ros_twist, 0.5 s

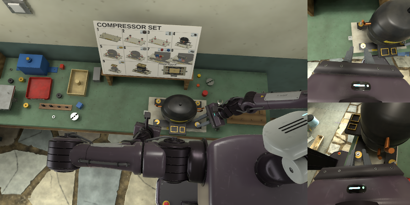R 325 73 59, -23 70 -67, 95 32 1, 21. L 291 305 130, 56 -10 -82, -17 -98 0, 32. Base. Camera -15 275 1339, 32 2 -95, 5 -100 0

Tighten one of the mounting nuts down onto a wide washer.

right_twist: {linear: {x: -0.001, y: 0.000, z: 0.001}, angular: {x: 0.00, y: 0.01, z: 0.00}}
right_gripper: {position: 0.014}
left_twist: {linear: {x: 0.000, y: 0.000, z: 0.000}, angular: {x: 0.00, y: 0.00, z: 0.00}}
left_gripper: {position: 0.032}
cmd_vel: {linear: {x: 0.000, y: 0.000}, angular: {z: 0.000}}
